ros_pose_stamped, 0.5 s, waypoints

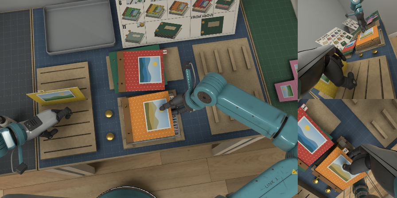R 440 -224 69, 0 86 -52, 1 -52 -86, 9, tips 17 47 122, 21 71 125, 4 72 126. L 431 92 82, 12 -32 -94, -57 75 -33, 27, tips 16 -18 107, 16 -77 107, 6 -43 74. Base. Camera 199 -143 979, 29 -4 -95, -14 -99 0
right_pose: {position: {x: 0.4404, y: -0.2241, z: 0.0693}, orientation: {x: -0.871, y: -0.005, z: -0.001, w: 0.491}}
right_gripper: {position: 0.0094}
right_thumb: {thumb_x: 0.0166, thumb_y: 0.0470, thumb_z: 0.1217}
right_index: {index_x: 0.0213, index_y: 0.0710, index_z: 0.1253}
right_middle: {middle_x: 0.0042, middle_y: 0.0717, middle_z: 0.1256}
left_pose: {position: {x: 0.4315, y: 0.0925, z: 0.0816}, orientation: {x: -0.304, y: 0.937, z: -0.174, w: 0.008}}
left_gripper: {position: 0.0275}
left_thumb: {thumb_x: 0.0160, thumb_y: -0.0175, thumb_z: 0.1068}
left_index: {index_x: 0.0162, index_y: -0.0767, index_z: 0.1075}
left_middle: {middle_x: 0.0063, middle_y: -0.0433, middle_z: 0.0741}
base: {forward: 0.0000, left: 0.0000, turn_left: 0.000}

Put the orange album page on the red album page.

right_pose: {position: {x: 0.4302, y: -0.2235, z: 0.0688}, orientation: {x: -0.871, y: -0.004, z: -0.001, w: 0.492}}
right_gripper: {position: 0.0091}
right_thumb: {thumb_x: 0.0163, thumb_y: 0.0472, thumb_z: 0.1215}
right_index: {index_x: 0.0214, index_y: 0.0709, index_z: 0.1252}
right_middle: {middle_x: 0.0042, middle_y: 0.0716, middle_z: 0.1256}
left_gripper: {position: 0.0272}
left_thumb: {thumb_x: 0.0156, thumb_y: -0.0169, thumb_z: 0.1067}
left_index: {index_x: 0.0163, index_y: -0.0766, index_z: 0.1076}
left_middle: {middle_x: 0.0063, middle_y: -0.0433, middle_z: 0.0742}
